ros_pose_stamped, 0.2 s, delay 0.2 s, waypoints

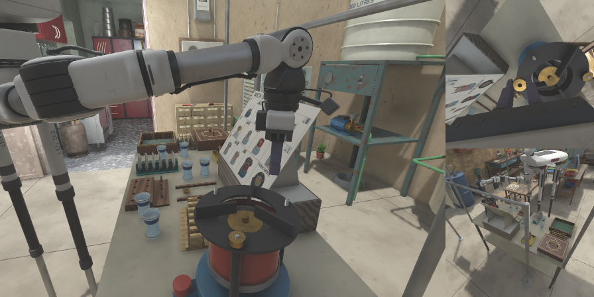R 884 34 275, 0 0 -100, 2 -100 0, 24. Base. Camera 885 -407 471, -24 91 -35, 97 26 2
pose: {position: {x: 0.8845, y: 0.0345, z: 0.2748}, orientation: {x: -1.000, y: -0.010, z: 0.001, w: 0.002}}
gripper: {position: 0.0240}
base: {forward: 0.0000, left: 0.0000, turn_left: 0.000}

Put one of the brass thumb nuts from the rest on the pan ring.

pose: {position: {x: 0.9181, y: -0.0063, z: 0.2708}, orientation: {x: -0.999, y: -0.054, z: -0.003, w: 0.002}}
gripper: {position: 0.0000}
base: {forward: 0.0000, left: 0.0001, turn_left: 0.000}
